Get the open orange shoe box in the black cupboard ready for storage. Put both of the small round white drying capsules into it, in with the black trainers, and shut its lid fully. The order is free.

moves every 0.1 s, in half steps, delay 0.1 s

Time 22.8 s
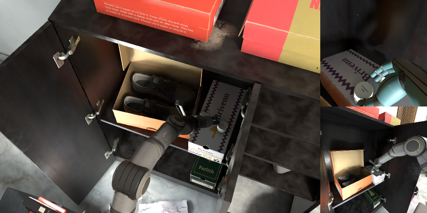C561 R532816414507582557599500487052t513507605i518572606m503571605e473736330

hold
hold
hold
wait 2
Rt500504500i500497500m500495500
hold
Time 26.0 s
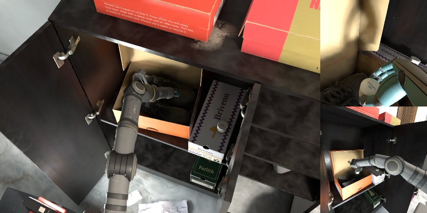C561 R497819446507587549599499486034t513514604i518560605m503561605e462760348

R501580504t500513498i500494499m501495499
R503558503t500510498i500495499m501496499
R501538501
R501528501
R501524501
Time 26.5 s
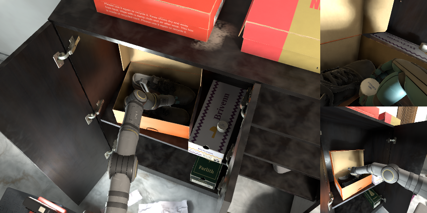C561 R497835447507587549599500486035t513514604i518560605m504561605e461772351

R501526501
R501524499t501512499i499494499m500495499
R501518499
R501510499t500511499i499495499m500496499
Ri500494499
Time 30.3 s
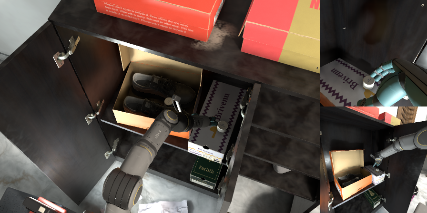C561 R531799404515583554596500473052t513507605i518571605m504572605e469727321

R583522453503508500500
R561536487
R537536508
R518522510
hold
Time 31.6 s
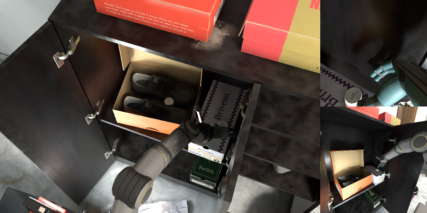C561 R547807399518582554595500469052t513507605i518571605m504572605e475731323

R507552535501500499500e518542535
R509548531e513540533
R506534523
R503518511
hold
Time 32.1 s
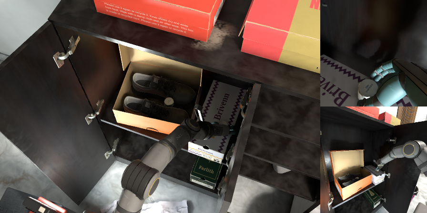C561 R549819406518582555595500469052t513507605i518571605m504572605e479740331

R500500500
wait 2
Rt500504500i500495500m500495500
hold
Ri500495500m500495500
Rt500504500i500495500m500495500
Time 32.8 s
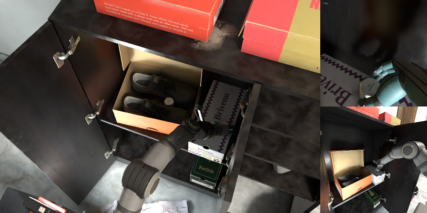C561 R549820407518582555595500469046t513509605i518567605m504568605e479741331

Ri500495500m500495500
Rt500504500i500495500m500495500
Rt500504500i500494500m500495500
Rt500500499i500494500m500499500
Rt500504499i499498499
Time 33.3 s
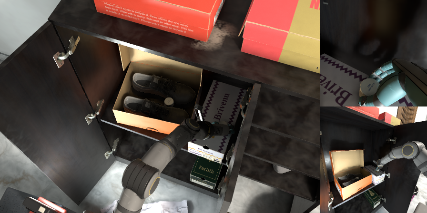C561 R549820407518582555595500469037t513512605i518561606m504562605e479741331

Rt500510498i499496498m500498499
Rt501516498i499493498m500496499
hold
R499486501500498500500i500491499m500495499
R494462503i500490498
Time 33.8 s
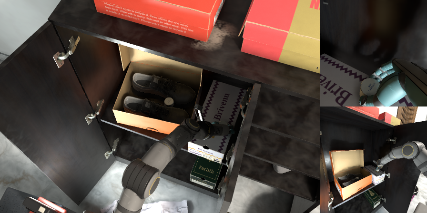C561 R549820407518582555595500469034t513514604i517560605m504562605e479741331

R480442514500496500500
R459432533500494500500
R438444554500492500500
R422466569500490500500
R414486578500488500500
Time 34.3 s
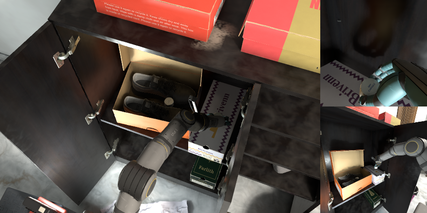C561 R542808412516582555596500473034t513514605i518560605m504561605e476737329

R410496582499488501500
R410500582501488501500
R411502584501488501500
R418518579500488500500
R428544572500490500500
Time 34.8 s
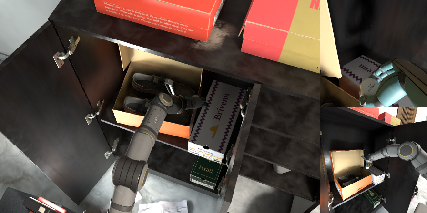C561 R521807431510582557598500482034t513514605i518560605m504561605e471742336

R448574555500492500500
R472596534e496570535
R490600516
R499588507
R501566504
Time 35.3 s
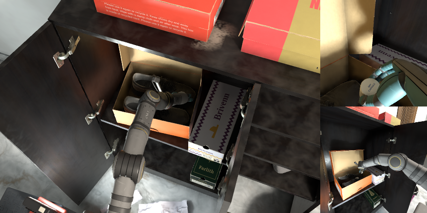C561 R510824443508582556599500487034t513514605i518560605m504561605e468758346

R501544501
R503532500
R501526499
R503524500
R500524500
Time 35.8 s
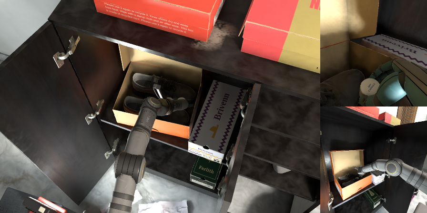C561 R511835443507582557599500487034t513514605i518560605m504561605e467765348

R500518500
R500510500
hold
hold
hold
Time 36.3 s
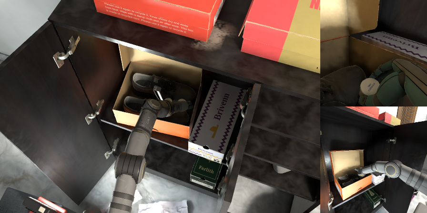C561 R511838444508582557599500487034t514514605i518560605m504561605e467768349

hold
R500500500
Rt499514497
hold
hold
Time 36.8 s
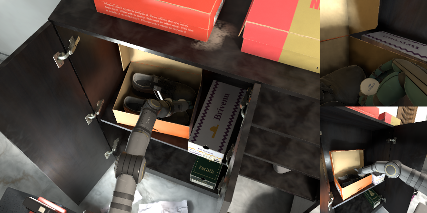C561 R511838444507582557599500487034t513514605i518560605m504561605e467768349

Rt500509499i500495499m500497499
R500502500t500501500i500499500m500499500
Rt500499500i500501500m500501500
Rt500499500i500501500m500502500
R500502500t500498500i500502500m500502500
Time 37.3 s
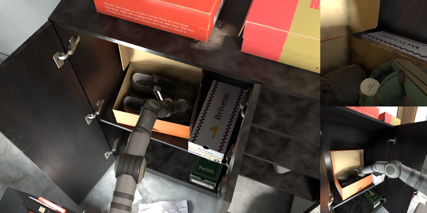C561 R511838444507582557599500487037t513512604i518561605m504562605e467768349

Rt500498500i500503500m500503500
Rt500493500i500509500m500508500
Rt500495500i500509500m500508500
Rt500497500
hold
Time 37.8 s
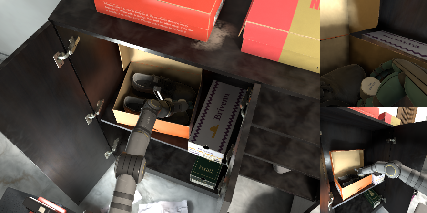C561 R511839444507582557599500487051t513507604i518570606m504571605e467768349

hold
hold
R500492497
R500474492
R499448487
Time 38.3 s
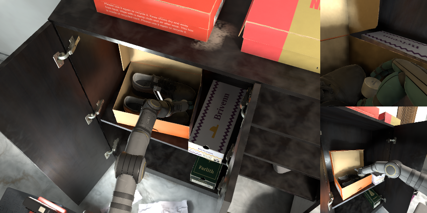C561 R511838443507582557599500487053t513506604i518571606m504572605e467768349

R499420482
R497400475
R494386472
R487380473501498501500
R475380477507494501500
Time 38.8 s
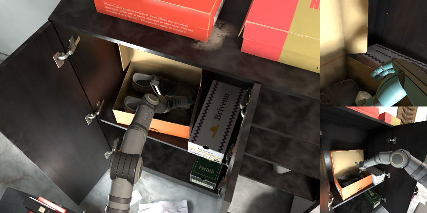C561 R509817439507582557599500487053t513506604i518571606m504572605e466751343

R460384483516488501500
R448390490524482501500e484424439
R436394496528478503500
R429400500530474504500
R426402503533474504500
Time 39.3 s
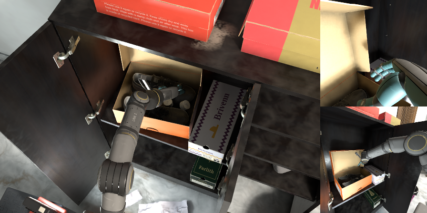C561 R498791436499571570600502500053t513506604i518571605m504572605e463733330

R431402504533474504500
R438398509531474503500
R452394514528476503500
R469390520524480504500
R490388530520484503500
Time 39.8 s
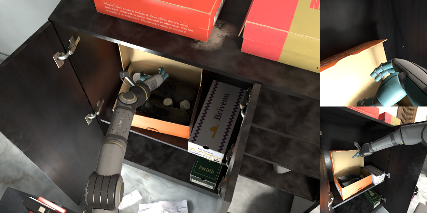C561 R483767439482552583598502520053t513506604i518571605m504572605e458724319

R511394545517486503500
R527418572513490501500
R538452592508492500500
R544492603506496500500
R545518596
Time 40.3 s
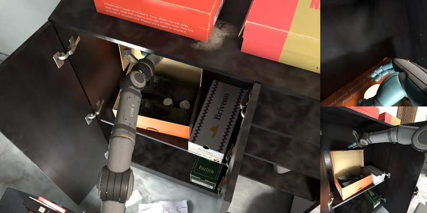C561 R485748452474544586596500529053t513506604i518571605m504572605e464728325

R537534579
R527532552
R513522527
hold
R501502501
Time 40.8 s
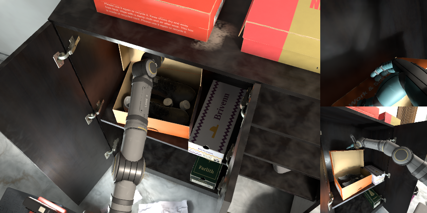C561 R493753468473542586595500530053t513506604i518571606m504572605e468749342

hold
hold
R500506497
R499514493500502500500
R497516483497502500500
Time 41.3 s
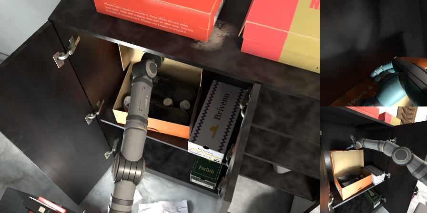C561 R493754467473542587596500530053t513506604i518571605m504572605e468749342

R493514470494502500500
R489514455490502499500
R484518442487504499500m499500500e490432448
R481526431486504497500e484432442
R479532425484506499500
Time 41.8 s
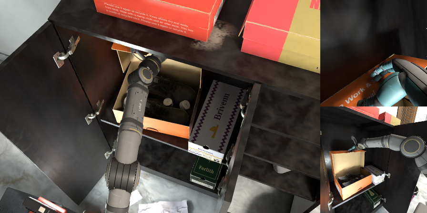C561 R490757458476547585596500527052t513506604i518571605m505571605e467737334

R480538424483506497500m498502501
R480544426482506499500
R481550431482504499500m498504501
R481554434482504499500
R482560439483504497500m498507501
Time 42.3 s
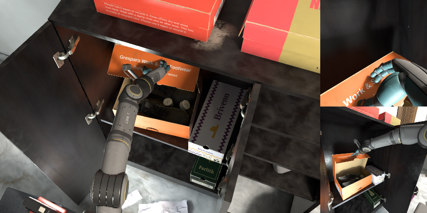C561 R485766441480557580597501523051t513506604i518571605m504567604e461725321

R484564442483504497500
R484568448482504499500m499509502
R487570451482506499500
R486574455483506497500m500510502
R487576459483504497500
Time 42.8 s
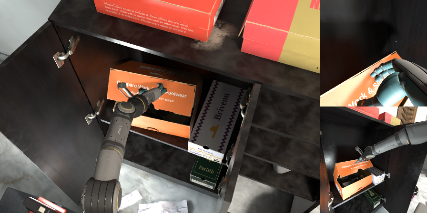C561 R481781427485568572598502519053t513506604i518571605m502571606e457721314

R489578463483504497500m501507500
R489578466483504497500m501504500
R487580470483504497500m501500500
R490582476483504497500i500501500m501495499
R491584480483504497500m500495499
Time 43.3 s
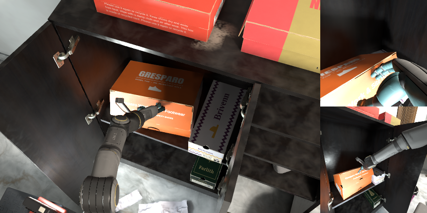C561 R479799418490577563599501514055t513506604i517571605m503577606e455722316

R494586486483504497500m500496499
R496586493483504497500m500498500
R497586497483504497500e506536551
R499580504484504496500i501502500
R501570507486504497500
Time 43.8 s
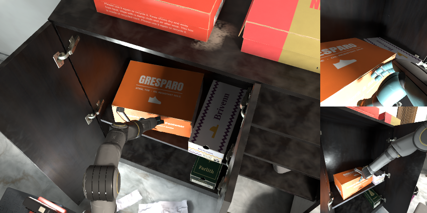C561 R478819414494585553599501510052t513506604i517570605m504572605e455727325

R500554508490502499500i502503500
R500540506493500499500
R500524506496500499500i502503500
R501510504
hold
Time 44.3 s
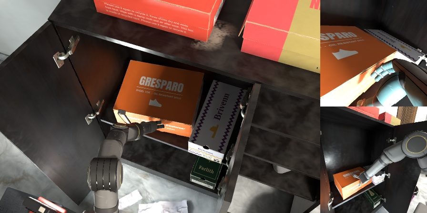C561 R478829415497588547600500508053t513506604i518571605m504572605e455734333

Ri501502500
hold
R500498497t500498500i501505500m500503500
R497486480t500492500i501512499m500509500
R493468459t500487500i501519498m500514500
R493438445t500486499i500513499m500514500
R496414439i499504500
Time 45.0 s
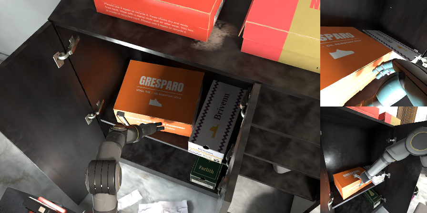C561 R477826411496588547600500508077t513496605i519587604m503583606e455732330

R501398439i499500500
R501396442
R501408450m500501500
R504426462t500499500
R503454477
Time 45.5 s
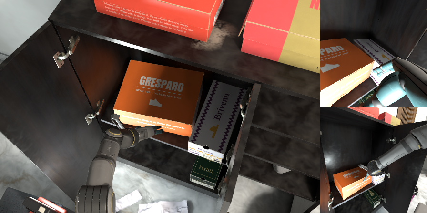C561 R477804398496588547600499508081t513490603i518587605m503589605e454719309

hold
hold
hold
hold
hold
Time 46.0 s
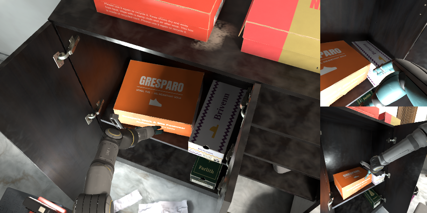C561 R477800396496588547600500508081t513489603i518587605m503590605e453717304

hold
hold
hold
hold
hold
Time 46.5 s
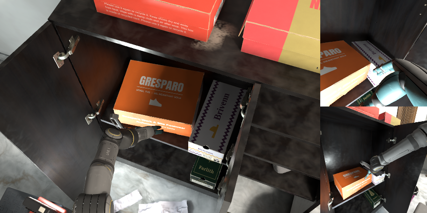C561 R477800396496588547600500508081t513489603i518587605m503590605e453717304

done
